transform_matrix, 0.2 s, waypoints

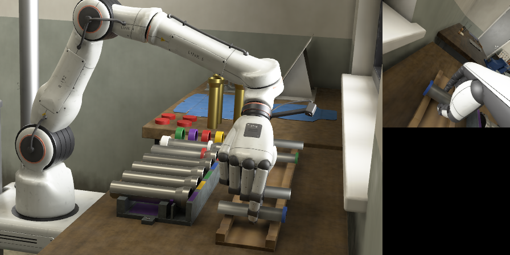R 624 -200 33, 0 -3 -100, -1 -100 3, 20, tips 21 36 176, 22 94 178, 9 62 91, -14 58 81, -31 59 73. Camera 750 -1450 495, -20 95 -23, 97 22 5
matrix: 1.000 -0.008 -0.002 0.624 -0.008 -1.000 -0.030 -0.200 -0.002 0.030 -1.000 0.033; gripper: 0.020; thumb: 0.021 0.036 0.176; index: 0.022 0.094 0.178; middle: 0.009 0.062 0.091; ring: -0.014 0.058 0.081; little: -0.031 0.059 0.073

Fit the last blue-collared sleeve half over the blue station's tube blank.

matrix: 1.000 0.001 0.003 0.618 0.001 -0.999 -0.037 -0.195 0.003 0.037 -0.999 0.081; gripper: 0.005; thumb: 0.023 0.051 0.173; index: 0.023 0.080 0.175; middle: 0.009 0.064 0.090; ring: -0.014 0.060 0.079; little: -0.030 0.059 0.073
